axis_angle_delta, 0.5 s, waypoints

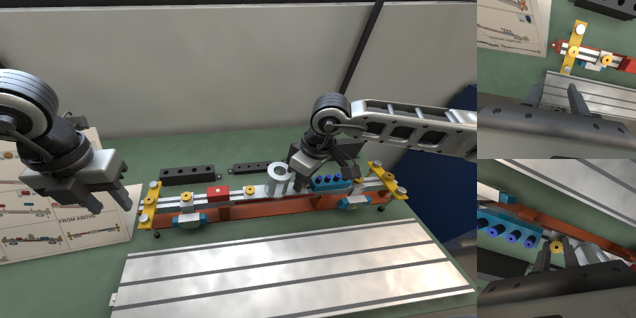R 388 -209 115, 0 0 -100, -58 81 0, 23. L 328 208 195, 0 0 -100, 0 -100 0, 46. Base. Head -7 46. Camera 120 -10 506, 69 -8 -72, -12 -99 0

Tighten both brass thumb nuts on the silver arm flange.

right position: 0.0 0.0 0.0; rotation: 0.00 0.00 -1.00 59.1; gripper: 0.0
left position: 0.0 0.0 0.0; rotation: 0.82 0.55 -0.16 0.2
base: 0.0 0.0 0.0
head: 0.4 0.0
